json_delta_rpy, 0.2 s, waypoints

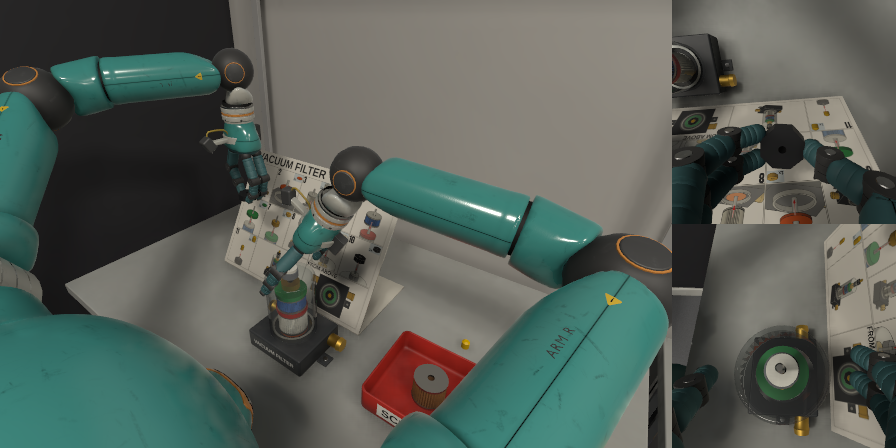R 414 59 181, 3 52 -85, 100 -5 1, 110, tips 0 -64 145, 12 63 147, -12 63 146. L 520 244 240, -1 0 -100, 26 96 0, 28, tips 0 22 145, 12 -23 146, -12 -22 146. Base. Camera 0 -261 563, 76 43 -50, 49 -87 0

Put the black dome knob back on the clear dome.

{"right": {"position": {"x": 8.1, "y": -15.9, "z": 51.4}, "rotation": {"roll": -0.5, "pitch": 0.0, "yaw": 0.0}, "grip": 0.88, "thumb": {"thumb_x": 0.0, "thumb_y": -0.6, "thumb_z": -0.1}, "index": {"index_x": 0.0, "index_y": 0.6, "index_z": -0.1}, "middle": {"middle_x": 0.0, "middle_y": -0.3, "middle_z": -0.2}}, "left": {"position": {"x": -21.6, "y": -36.0, "z": 0.0}, "rotation": {"roll": 0.0, "pitch": -0.1, "yaw": 0.3}, "grip": 0.11, "thumb": {"thumb_x": 0.0, "thumb_y": -15.8, "thumb_z": -5.1}, "index": {"index_x": 0.0, "index_y": 13.0, "index_z": -4.0}, "middle": {"middle_x": 0.0, "middle_y": 12.8, "middle_z": -4.0}}, "base": {"forward": 0.0, "left": -0.1, "turn_left": 0.0}}
